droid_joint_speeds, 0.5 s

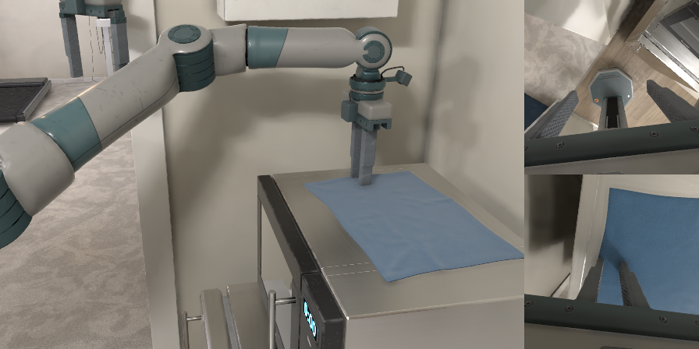R joints 111 0 103 59 66 90 163, 691 -535 14, 1 0 -100, -64 -77 0, 30. L joints 132 8 -86 90 -49 98 -93, 437 -67 208, 0 0 -100, 0 -100 0, 128. Torso joints 742. Camera -246 -932 442, 76 52 -39, 57 -82 0

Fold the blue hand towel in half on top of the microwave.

[0.01, 0.00, -0.01, -0.01, 0.00, 0.01, 0.00, 0.77, 0.00, 0.00, 0.00, 0.00, 0.00, 0.00, 0.00, 0.00, 0.000]
